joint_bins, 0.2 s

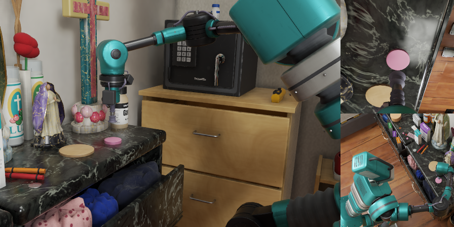R joints 128 27 -104 77 -88 75 121, 532 -80 58, 0 1 -100, -95 -32 0, 40. Torso joints 188. Camera 5 691 296, 41 -89 -22, -90 -42 3

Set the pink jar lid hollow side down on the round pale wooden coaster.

120 126 126 124 123 121 128 255 128
